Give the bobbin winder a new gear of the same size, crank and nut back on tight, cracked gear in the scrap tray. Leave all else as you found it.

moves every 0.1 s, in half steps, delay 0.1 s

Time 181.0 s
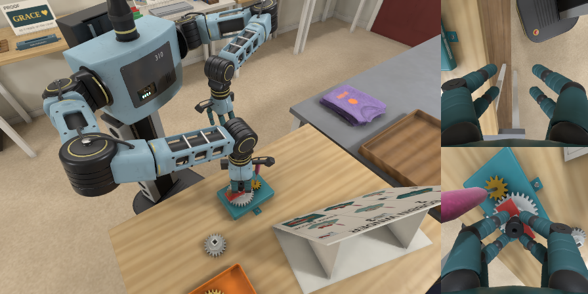C548 R509651349506600504498504400012t519486631i519514631m481514631r481486631e436582318 L495642405500600500447500585046t519531631i519469631m481469631r481531631e533576470

hold
Rt500506500i500494500r500505500
Rt500506500i500494500m500495500r500505500
R498498501500508500500m500495500r500505500
R498498501503550501500m500495500r500505500
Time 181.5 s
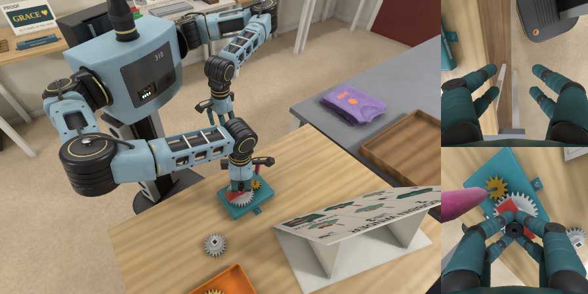C548 R509651349506600504498504400000t519493632i519508632m481508631r481492631e436582318 L495642405500600500447500585046t519531631i519469631m481469631r481531631e533576470

R498500501505596502500t500504498i500495497m500497498r500504498
R498500501508632503500t500507497i500490495m500492496r500508496e503492503
R499500503509644505500t500510495i500485492m500487493r500513493
R499498503509646505500t500512494i500482491m500484492r500515492
R498498501509646505500m500484492r500515492
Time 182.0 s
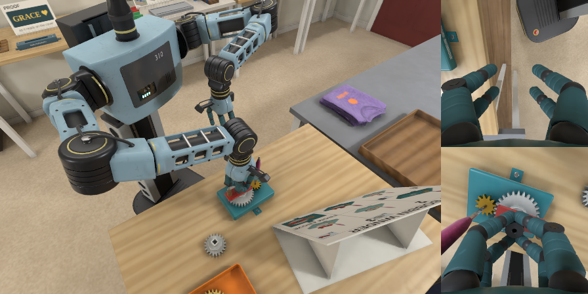C548 R509652349506600504427507432000t519495631i519506631m481507631r481495631e436581319 L495642405500600500447500585046t519531631i519469631m481469631r481531631e533576470

R498498501509648505500e502488504
R498498501509648505500
R498498501509648505500
R498498501509646505500
R498498501509646505500
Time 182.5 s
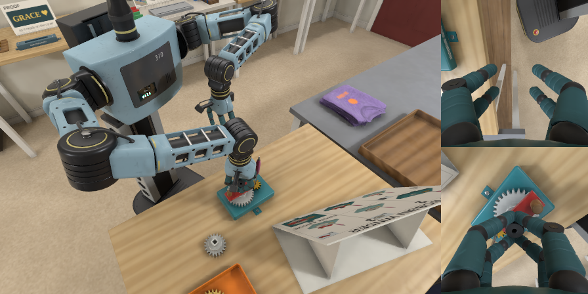C548 R509652349506600504407504536000t519495631i519506631m481506630r481495631e437579319 L495642405500600500447500585046t519531631i519469631m481469631r481531631e533576470

R499498503509648505500e505486507
R499498503509648505500
R499498503509648505500
R498498501510646504500
R498498501510648504500
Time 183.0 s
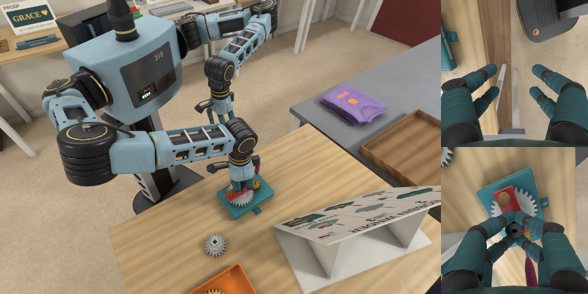C548 R509652349506600503492497600000t519495631i519506631m481506630r481495631e437576320 L495642405500600500447500585046t519531631i519469631m481469631r481531631e533576470

R498500501509648505500
R498500501509640505500e506484508
R498500501506598504500
hold
hold
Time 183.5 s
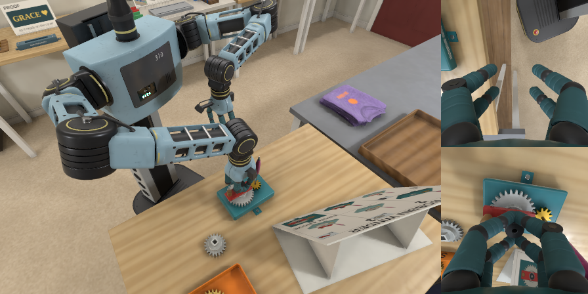C548 R509652349506600504577493563000t519496631i519504631m481504630r481497630e438573321 L495642405500600500447500585046t519531631i519469631m481469631r481531631e533576470

R498498501t499508497i500489495m500492496r500508496
hold
R498498501499492498500t499507497
R498496501497454497500t500503498i500494497m500496498r500503498
R498494501493410494500t500496499i500503499m500504500r500495500
R498492501492378492500t500490500i500510500m500510501r500490501
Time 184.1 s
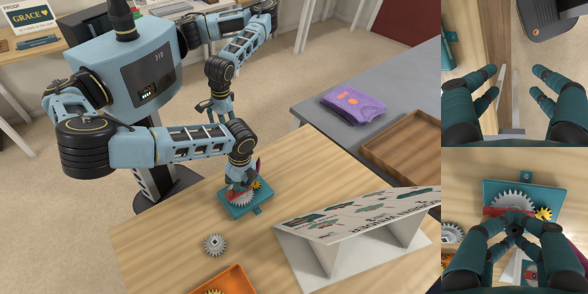C548 R509652349506600504574493567000t519497631i519504631m481504629r481497630e437573321 L495642405500600500447500585046t519531631i519469631m481469631r481531631e533576470

R498490501492366492500t499489501i500511501m500511502r500489502
R496490502491362495500t499491501i500509500
R496492502490362496500i500505500r500496501
R498494501489362494500t500499500i500501500m500501500r500499500
R498494501490362496500
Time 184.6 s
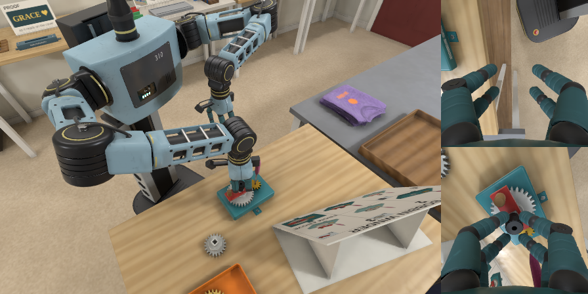C548 R509650349507600504485497599014t518485631i519515631m481514631r481486631e436576320 L495642405500600500447500585046t519531631i519469631m481469631r481531631e533576470

R498492501490362496500t500501500e503504501
R498492501490370498500
R499494503493410499500t500501500
R499498503497454499500
hold
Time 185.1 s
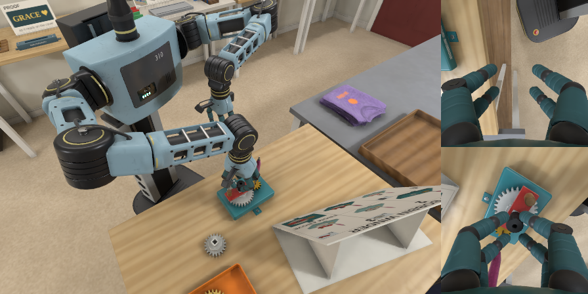C548 R509649349506600504410504544013t518486631i519514631m481514631r481486631e436577319 L495642405500600500447500585046t519531631i519469631m481469631r481531631e533576470

hold
R498498501
Rt500494500i500506500m500506500r500494500
Rt500489500i500511500m500511500r500489500
Ri500510500
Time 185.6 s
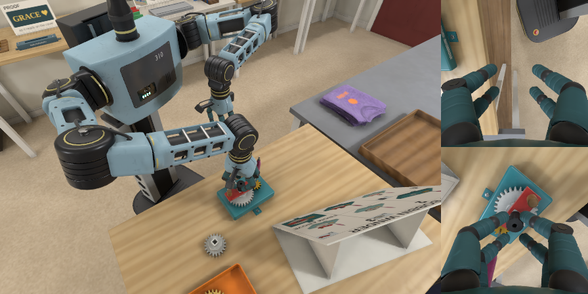C548 R509649349506600504408504538017t518483631i519516631m481516631r481484631e436578319 L495642405500600500447500585046t519531631i519469631m481469631r481531631e533576470

hold
hold
hold
R497500499498500501500
R497500497487500505500
R495502493477500512500
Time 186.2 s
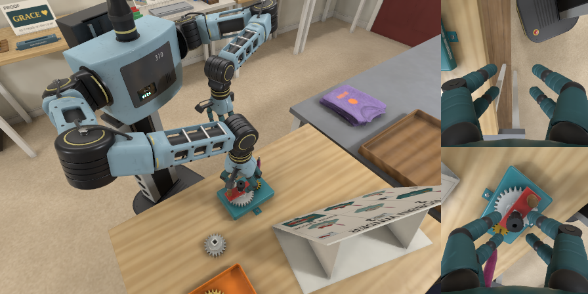C548 R509649349505600503408504538034t518475631i519525631m481525631r481475631e436578319 L495642405500600500447500585046t519531631i519469631m481469631r481531631e533576470

R494504492468500516500
R496506491466500518500
R495506489465500519500
R494504492468500518500
R495502493477500512500
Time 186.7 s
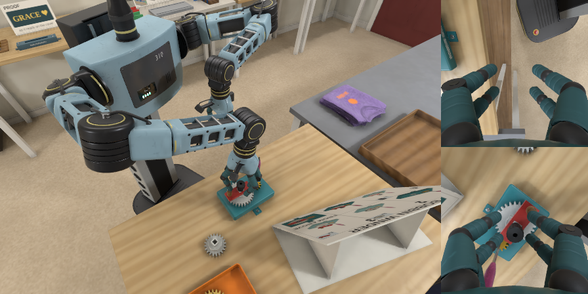C548 R508650346493598480407501537034t518475631i519525631m481525631r481475631e444575326 L495642405500600500447500585046t519531631i519469631m481469631r481531631e533576470

hold
hold
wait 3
R498500501
hold
hold
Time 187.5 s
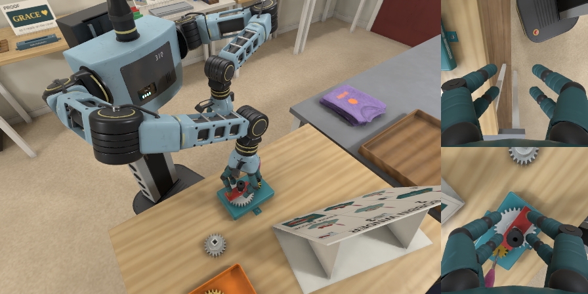C548 R508650345489596473407500537034t518475631i519525631m481525631r481475631e447575330 L495642405500600500447500585046t519531631i519469631m481469631r481531631e533576470

R496502500t500512500i500488500m500489500r500512500
R496502500500502500500
Rt500511500i500489500m500489500r500511500
Rt500508497i500486495m500486495r500514495
R498500501500502500500t500517489i500471482m500468482r500532481
Rt500525483i500462470m500457468r500544467
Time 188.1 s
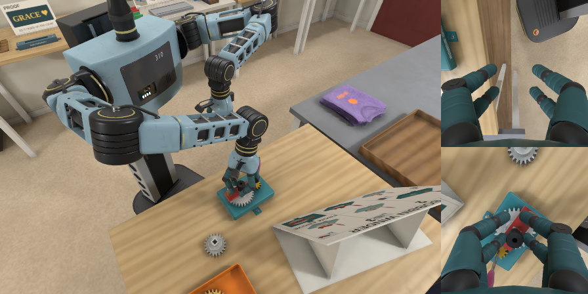C548 R508651345489596473408500538009t518488631i519512631m481518632r481482632e447575330 L495642405500600500447500585046t519531631i519469631m481469631r481531631e533576470

R498500501499502498500t500518488i500472478m500459471r500541470
R496498502499502498500t500521486i500470474m500454463r500546463
Rt500523484i500468471m500453460r500547459
R496498502500506500500i500468470m500452459r500548458
R496498502500518500500
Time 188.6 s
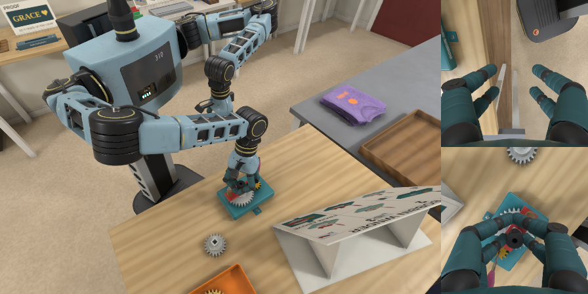C548 R508651345489596473408500539000t518493626i519503625m481517631r481484631e447575330 L495642405500600500447500585046t519531631i519469631m481469631r481531631e533576470

R494498502500532500500m500452459
R493498503500544500500
R493498505500548500500i500468470
R493498505500548500500
R493498505500548500500
